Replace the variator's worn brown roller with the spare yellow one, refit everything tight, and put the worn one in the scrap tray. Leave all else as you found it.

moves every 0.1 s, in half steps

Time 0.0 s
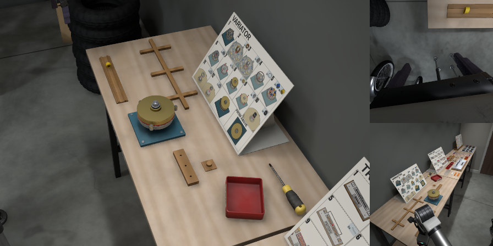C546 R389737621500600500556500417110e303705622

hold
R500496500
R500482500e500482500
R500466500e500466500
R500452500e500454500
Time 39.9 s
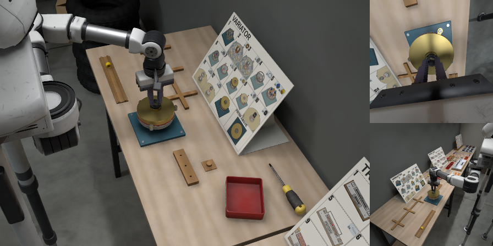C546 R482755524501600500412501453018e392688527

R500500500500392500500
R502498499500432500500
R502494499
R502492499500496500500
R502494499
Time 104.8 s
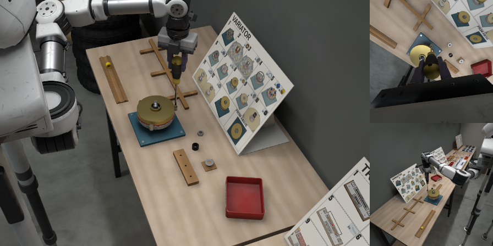C546 R500724531499600501598501481031e411682530

R497504500499384498500
R497504500499380498500
R499504498499380498500
R499504498499378498500e495478491
R499502498499378498500e496490495
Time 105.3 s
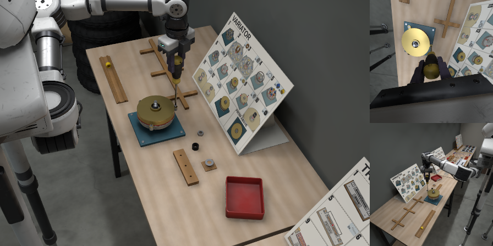C546 R499724531499600501563500578031e409673527

R499502498499378498500e493506501
R499502498499380498500e496506501
R499504498499380498500e496498498
R500504497500378497500e494502500
R502504496500378497500e497502500
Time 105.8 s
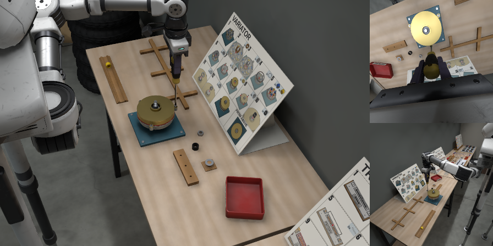C546 R498724530500600500459500591031e408673527

R503504497502380499500e498504501
R503504497502380499500e498504501
R502504499500380497500e497508503
R502506499500380497500
R504504499502380499500e500500500
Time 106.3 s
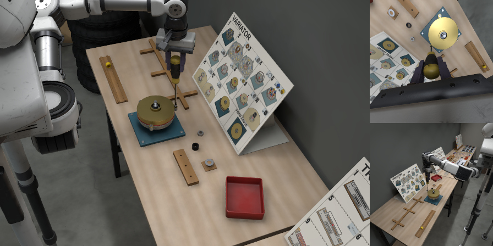C546 R498724530500600500400500507031e408673527

R504504499500380500500e503502500
R504504502500380500500e502512506
R503504500500380500500e500500500
R503504500500380500500
R503504500500386500500e501478492
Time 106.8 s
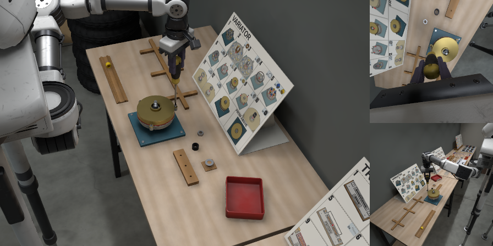C546 R499724529500600500439500421031e409671526

R503504500500428500500
R502504499500472500500
hold
hold
R500492500
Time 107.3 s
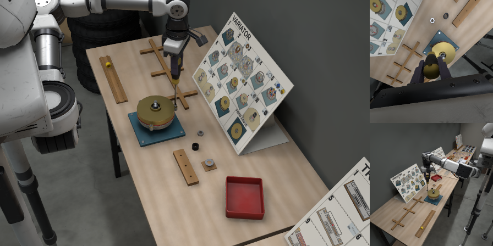C546 R499724529500600501468501405031e409669526

R500482500500508500500
R497476500500548500500e502514506
R496476498500590500500
R494480500500612500500
R491484502500616500500
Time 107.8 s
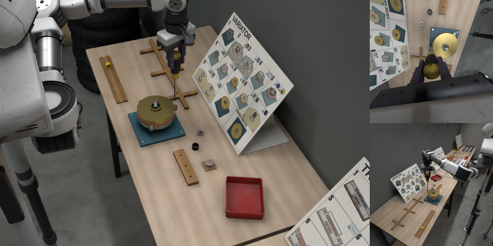C546 R498719529501600500417501445031e409673527

R484490503500616500500
R476494505500616500500
R468500506501616502500e473516500
R461502507500616500500e465504493
R457500508500616500500e458498489
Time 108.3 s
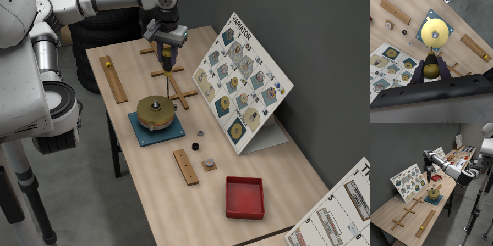C546 R490718531501600500411501546031e403680528

R455498512500616500500e456494486
R454500514500616500500e456500486
R452500512500616500500e456496483
R454500511500616500500e460502484
R458498510501616502500e462496483
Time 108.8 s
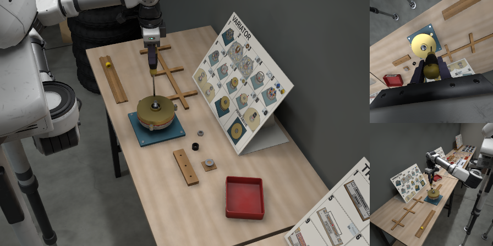C546 R478718534501600500497500600031e392679524

R459500511500616500500e464498483
R462500511498616501500e468500485
R468500509498616501500e474496485
R476500505500616500500e481502490
R484502503500616500500e484496490
